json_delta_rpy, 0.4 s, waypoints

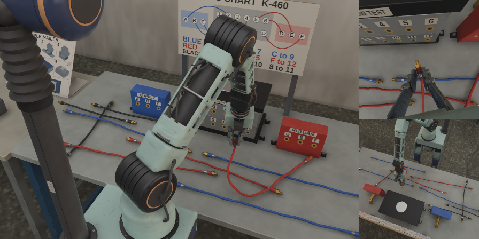R 560 -100 936, 26 6 -96, 23 -97 0, 16. Base. Camera -427 -262 1782, 74 29 -61, 37 -93 0

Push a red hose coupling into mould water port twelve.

{"arm": {"position": {"x": 43.2, "y": -29.9, "z": -19.4}, "rotation": {"roll": 0.0, "pitch": -0.1, "yaw": -12.9}, "grip": 0.00}}
